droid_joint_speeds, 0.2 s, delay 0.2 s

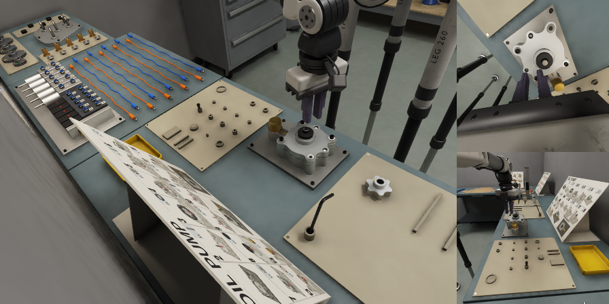R joints 44 104 -86 135 -78 83 8, 542 143 97, 0 0 -100, 99 -11 0, 17. Torso joints 576. Base. Camera 923 521 527, -28 -65 -71, -85 51 -13

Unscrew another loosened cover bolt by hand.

[-0.25, 0.00, -0.17, -0.02, -0.14, -0.13, 0.62, 0.84, 0.000, 0.000, 0.000, 0.00]
